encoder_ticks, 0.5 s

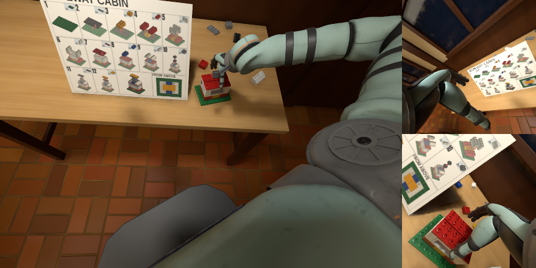R joints 62 89 -74 122 53 -62 103, 495 -350 798, 2 0 -100, 97 -22 2, 75, tips 13 -5 105, 18 82 105, 4 82 105. L joints 150 49 -94 100 131 -95 109, 468 3 1178, 0 0 -100, -100 0 0, 81, tips 13 10 103, 18 -89 104, 3 -90 105. Torso joints 177. Base. Head -30 55. Camera 160 -38 1270, 31 -29 -91, -49 -87 11
2752,3065,1208,3431,2651,1338,3220,75,13,-5,105,18,82,105,4,82,105,3758,2608,978,3181,3542,964,3285,81,13,10,103,18,-89,104,3,-90,105,177,0,0,2048,1706,2674

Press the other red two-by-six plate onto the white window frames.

2758,3061,1209,3421,2665,1341,3206,63,13,1,105,18,77,105,4,78,105,3758,2608,978,3181,3542,964,3285,81,13,10,103,18,-89,104,3,-90,105,177,0,0,2048,1708,2673
